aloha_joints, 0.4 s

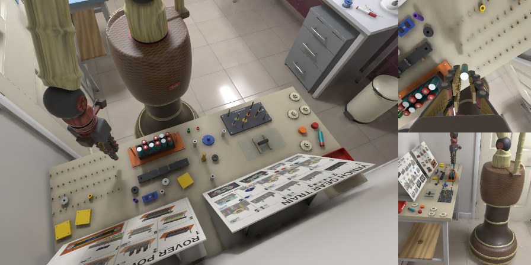R joints 45 17 32 97 0 34 0, 409 -376 113, 0 0 -100, -70 -71 0, 16. Torso joints 249. Base. Camera 812 -298 774, -38 29 -88, 57 82 2
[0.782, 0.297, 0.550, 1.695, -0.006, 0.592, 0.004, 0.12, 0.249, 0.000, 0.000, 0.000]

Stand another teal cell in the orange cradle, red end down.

[0.710, 0.164, 0.511, 1.770, -0.007, 0.692, -0.141, 0.00, 0.249, 0.000, 0.000, 0.000]
